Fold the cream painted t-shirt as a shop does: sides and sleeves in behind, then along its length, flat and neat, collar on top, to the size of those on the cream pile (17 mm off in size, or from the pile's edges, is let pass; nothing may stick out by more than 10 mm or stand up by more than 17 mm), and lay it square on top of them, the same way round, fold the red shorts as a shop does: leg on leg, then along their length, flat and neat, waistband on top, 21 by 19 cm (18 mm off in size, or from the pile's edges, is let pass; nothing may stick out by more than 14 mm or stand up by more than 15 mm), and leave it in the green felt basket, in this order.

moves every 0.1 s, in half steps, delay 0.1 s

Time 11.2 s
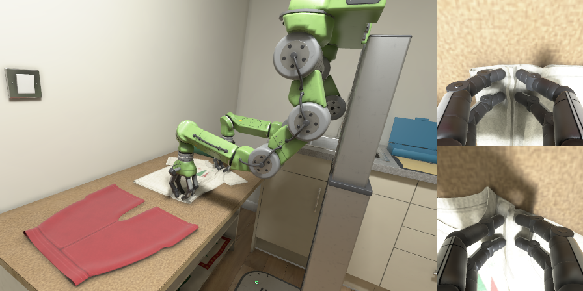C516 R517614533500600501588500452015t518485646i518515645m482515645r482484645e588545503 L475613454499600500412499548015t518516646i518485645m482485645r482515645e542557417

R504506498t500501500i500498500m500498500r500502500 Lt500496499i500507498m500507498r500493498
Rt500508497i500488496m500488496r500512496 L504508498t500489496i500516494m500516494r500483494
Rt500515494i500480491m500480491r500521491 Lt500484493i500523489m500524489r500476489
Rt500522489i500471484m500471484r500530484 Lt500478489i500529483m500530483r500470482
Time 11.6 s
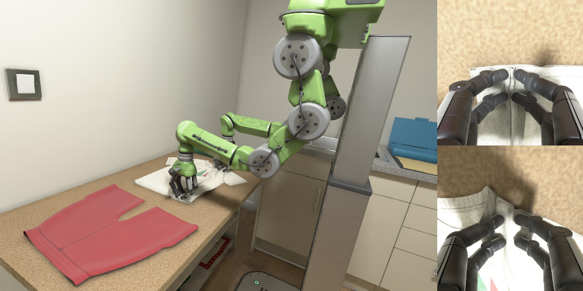C516 R517614533500600500588500453001t518490644i518507643m482508643r482491643e588545503 L475614454500600500412500548001t518510644i518493643m482492643r482508643e542557417

Rt500523487i500471481m500469480r500531480 L504504498t500478488i500529482m500531481r500469480
Rt500524486i500469479m500468478r500533478 Lt500476486i500532479m500534478r500466477
R504504498i500469480m500468479r500532479
Rt500523487i500470481m500469480r500531480 L504506498m500533478r500467478
R502506499t500522488i500471482m500470481r500530481 Lt500477487i500531480m500532479r500468479
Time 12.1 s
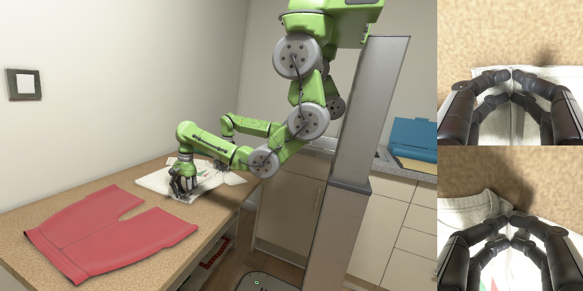C516 R517614533500600501588500453000t518491644i518507643m482507643r482492643e588545503 L475614455500600500412500548000t518509644i518493642m482492643r482508643e542557417

Ri500472482m500471482r500529482 Lt500478488i500530482m500531481r500468480
Rt500521489i500472484m500472483r500529483 Li500529482r500469481
Rt500520489i500473484r500528483 Lt500479488m500530481
Rt500524486i500469480m500468479r500532479 Lt500475485i500533478m500534477r500465476
Rt500527483i500464474m500463474r500537474 Lt500473483i500536474m500537473r500462473
Rt500528482i500463473m500463472r500537472 Lr500462472
Rm500462472 Lt500472483
Rr500537472
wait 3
R503502501 L502502499
R503496501 L502498499
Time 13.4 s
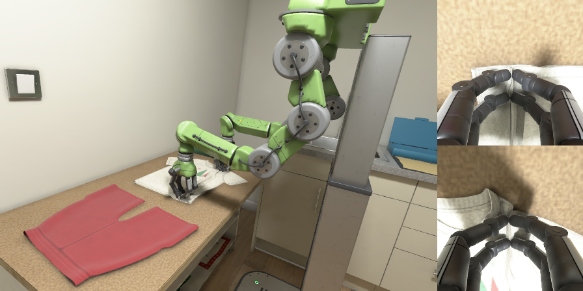C516 R517614533500600500588500452000t518491644i518506643m482507643r482493643e588545503 L475614454500600500412500548000t518509644i518493643m482493643r482508643e542557417

R498488501 L498490501t500472482m500538472
R496478502 L496478500502500499500i500537473r500461472
R496466505 L492466502
R494460506 L490458503
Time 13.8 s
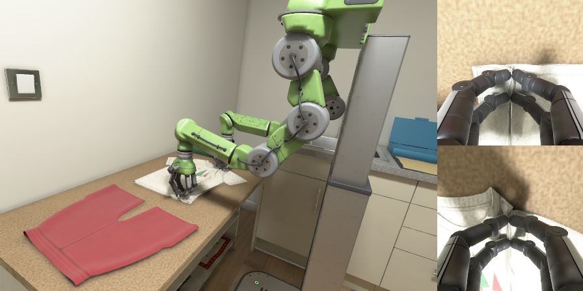C516 R517610533500600500588500452000t518491644i518506643m482507643r482493643e588543503 L474610455500600501412500548000t518509644i518493643m482492643r482508644e541556417

R490454507 L489454506
R486452508 L485452506499500498500
R484450509 L483452507
R484450509 L483450507
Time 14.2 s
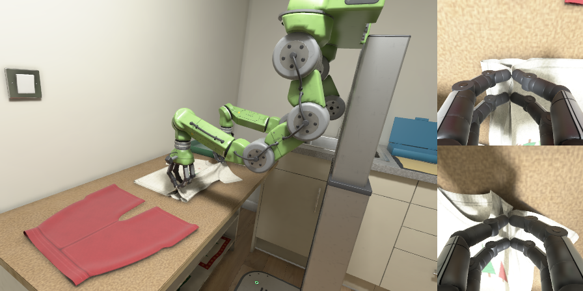C516 R514600535500600500588500453000t518491644i518506643m482507643r482493643e585540505 L471600456501600501412500548000t518509644i518493643m482492643r482508644e537553420

R485450510 L483450507
R485452510r500538472 L481452508
R483452511 L482452510
R481452510e473488512 L482452510
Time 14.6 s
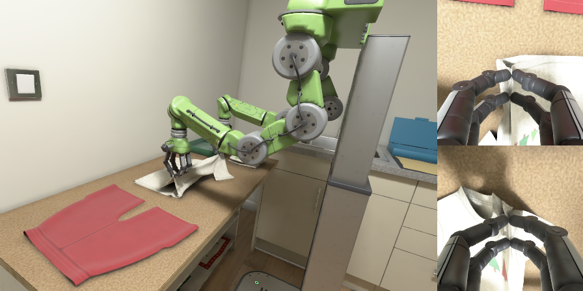C516 R510590537500600500588500452000t518491644i518506643m482506643r482493644e580536507 L467590458501600500412501548000t518509644i518493643m482492643r482508644e532548422

R481452510 L481452510
R479452511 L479454511
R480452513 L477454512
R477452512e467484515 L477454512
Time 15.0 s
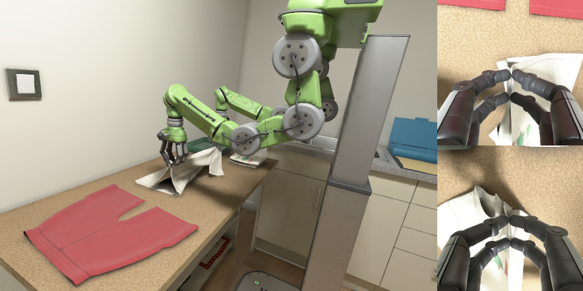C516 R506581540500600500588500452000t518491644i518506643m482506643r482493644e575532509 L462581461501600500412501548000t518509644i518493643m482492643r482508644e526542425

R479456511 L479456511
R481462510 L481460510
R484468509 L484468509
R488474507 L488474507
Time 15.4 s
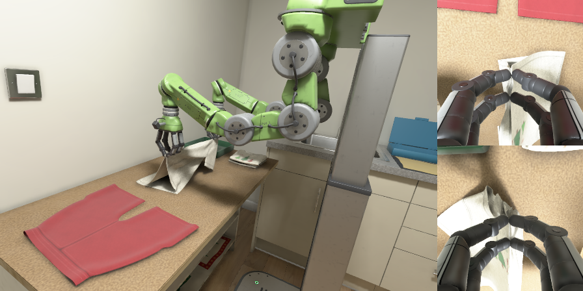C516 R501573542500600500588500452000t518491644i518506643m482506643r482493644e569529512 L458573463501600500412501548000t518509644i518493643m482492643r482508644e522535428

R491482505 L493482504
R495488503 L496488502
hold
hold
